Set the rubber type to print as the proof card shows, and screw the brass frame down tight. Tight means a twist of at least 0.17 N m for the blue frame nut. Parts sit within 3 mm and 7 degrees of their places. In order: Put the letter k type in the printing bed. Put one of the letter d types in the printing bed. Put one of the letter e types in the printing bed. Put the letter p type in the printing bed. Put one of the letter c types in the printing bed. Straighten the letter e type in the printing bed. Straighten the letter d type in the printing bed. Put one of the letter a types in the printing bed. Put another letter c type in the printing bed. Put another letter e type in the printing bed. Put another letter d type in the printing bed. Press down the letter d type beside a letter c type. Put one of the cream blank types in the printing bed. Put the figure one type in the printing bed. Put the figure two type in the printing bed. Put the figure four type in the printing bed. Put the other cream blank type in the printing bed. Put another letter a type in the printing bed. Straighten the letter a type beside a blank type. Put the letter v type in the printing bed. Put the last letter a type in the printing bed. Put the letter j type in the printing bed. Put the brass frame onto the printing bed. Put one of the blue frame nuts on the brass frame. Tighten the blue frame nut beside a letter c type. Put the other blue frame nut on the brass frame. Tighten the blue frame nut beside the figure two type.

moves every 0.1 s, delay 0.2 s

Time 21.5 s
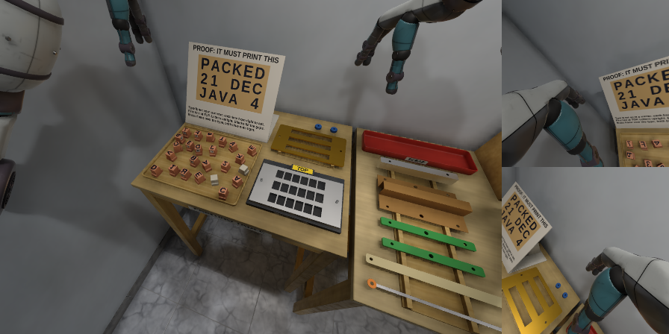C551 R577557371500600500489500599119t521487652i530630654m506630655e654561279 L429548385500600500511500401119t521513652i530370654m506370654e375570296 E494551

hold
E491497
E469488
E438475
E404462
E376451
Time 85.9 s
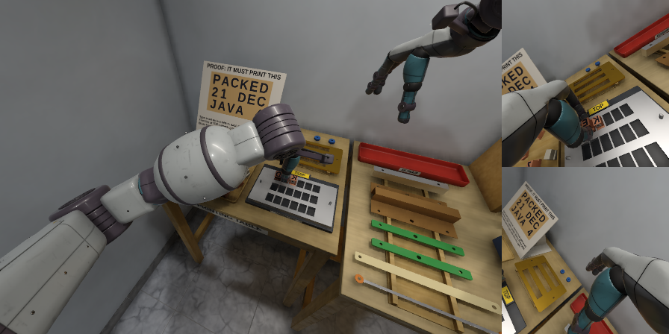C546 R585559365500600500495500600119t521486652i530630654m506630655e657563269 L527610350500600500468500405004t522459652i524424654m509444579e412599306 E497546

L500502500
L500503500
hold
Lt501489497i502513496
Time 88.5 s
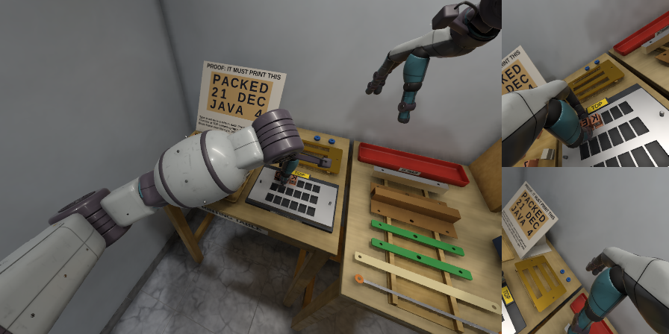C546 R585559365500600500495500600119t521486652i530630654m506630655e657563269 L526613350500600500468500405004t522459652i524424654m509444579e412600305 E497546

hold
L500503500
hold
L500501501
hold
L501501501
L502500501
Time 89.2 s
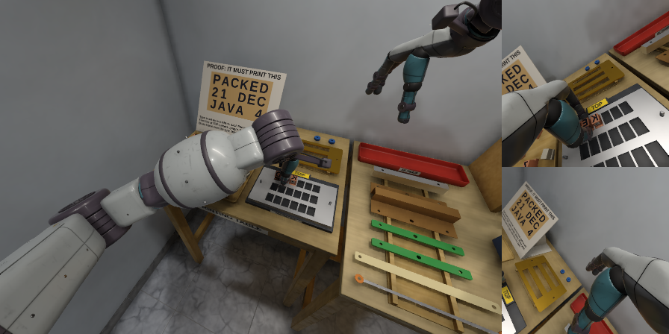C546 R585559365500600500495500600119t521486652i530630654m506630655e657563269 L526613350500600500468500405005t522459652i524424654m509444579e412600305 E497546

hold
L501499499
L501498499
L501499500
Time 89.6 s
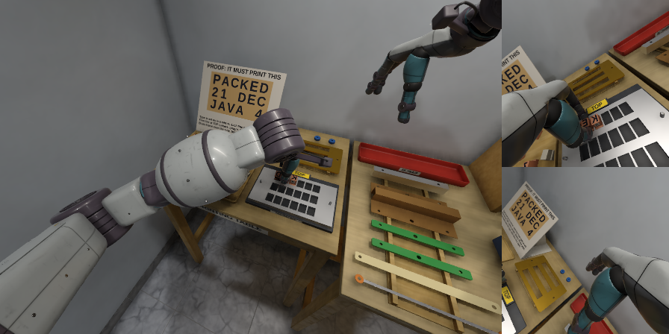C546 R585559365500600500495500600119t521486652i530630654m506630655e657563269 L527613350500600500468500405005t522459653i524424654m509444579e412600305 E497546

L500501501
L500502500
L500503500
L501503500
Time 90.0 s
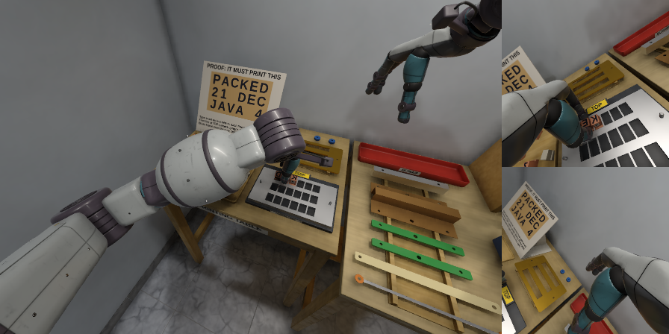C546 R585559365500600500495500600119t521486652i530630654m506630655e657563269 L527612350500600500468500405005t522459653i524424654m509444579e413600305 E497546

hold
L500502499
L499501498
L500501499
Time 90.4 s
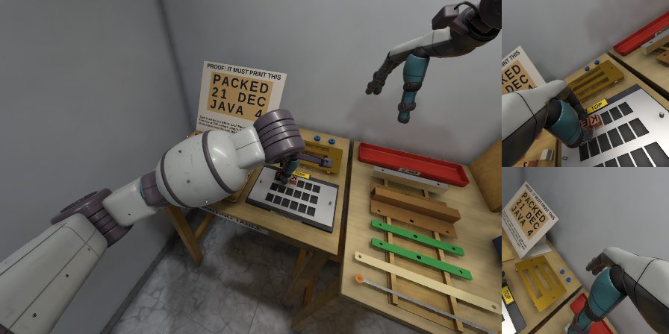C546 R585559365500600500495500600119t521486652i530630654m506630655e657563269 L527613350500600500468500405005t521459653i524424654m509444579e413601305 E497546

L501501500
L501502500
hold
L500503500
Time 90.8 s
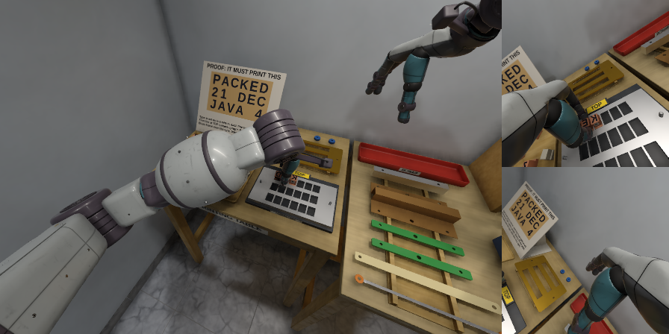C546 R585559365500600500495500600119t521486652i530630654m506630655e657563269 L527613350500600500468500405005t521459652i524424654m509444579e412601305 E497546

hold
L498501499
hold
L498501499
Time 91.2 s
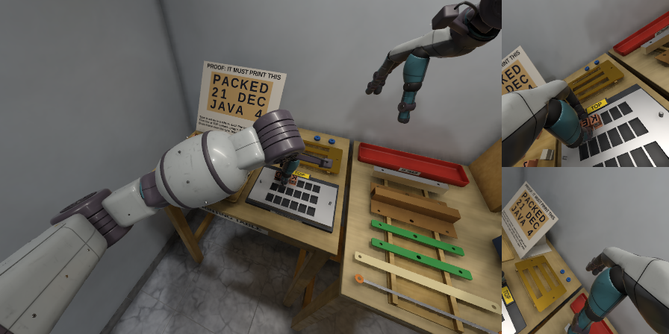C546 R585559365500600500495500600119t521486652i530630654m506630655e657563269 L527613350500600500468500405005t521459652i524424654m509444579e412601305 E497546

L498500500
L499500501
L500501501
L500502500
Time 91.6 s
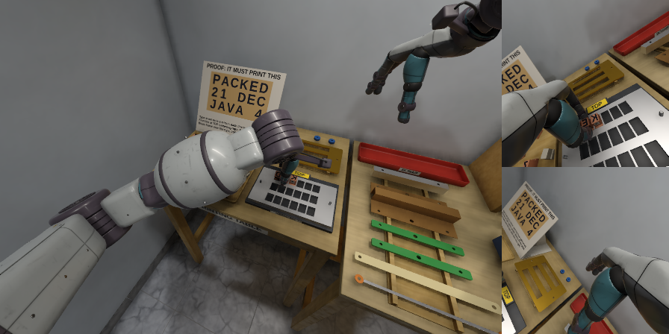C546 R585559365500600500495500600119t521486652i530630654m506630655e657563269 L526612350500600500468500405005t522459652i524424654m509444579e412601305 E497546

hold
L499503500
L499502500
L498501501
L498501502
L499500502
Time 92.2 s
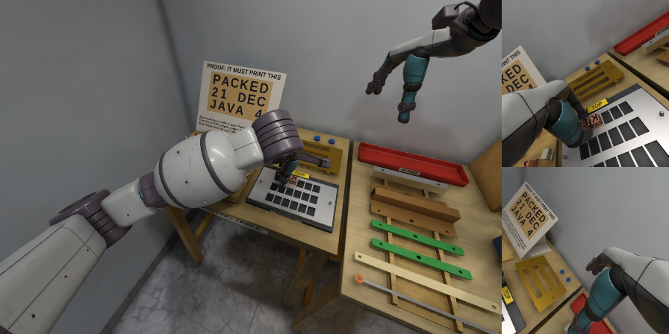C546 R585559365500600500495500600119t521486652i530630654m506630655e657563269 L526613350500600500468500405005t522459652i524424654m509444579e412601305 E497546

L499499501
L499500501
L499501501
L500502500
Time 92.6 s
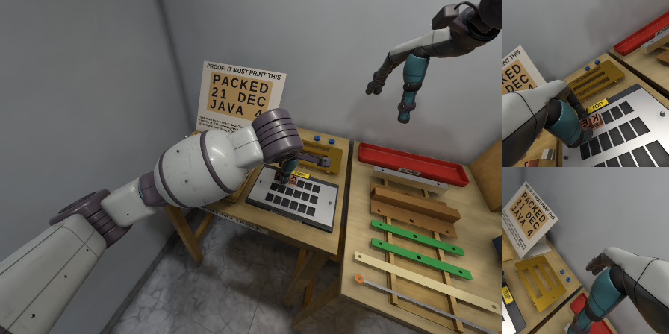C546 R585559365500600500495500600119t521486652i530630654m506630655e657563269 L526612350500600500468500405005t522459653i524424654m509444579e412601305 E497546

L500503500
hold
L499503502
L500502502
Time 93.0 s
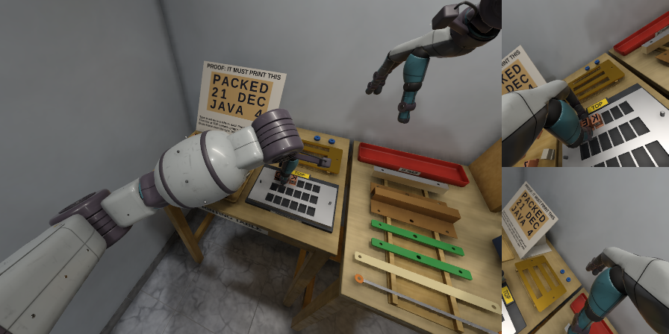C546 R585559365500600500495500600119t521486652i530630654m506630655e657563269 L526613350500600500468500405005t522459653i524424654m509444579e412601305 E497546

L501501502
L500501501
L500502500
hold
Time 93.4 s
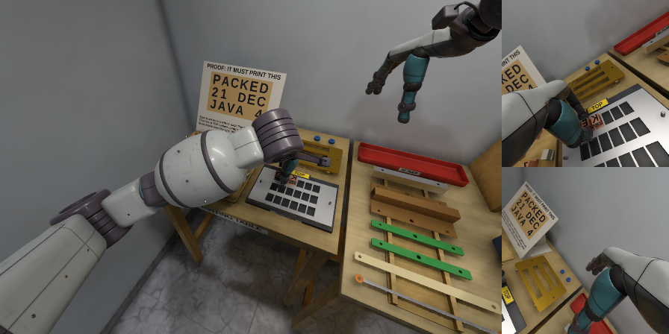C546 R585559365500600500495500600119t521486652i530630654m506630655e657563269 L526613351500600500468500405005t522460653i524425654m509444579e412601305 E497546

L500503500
hold
L501502500
L502501501
L502501500
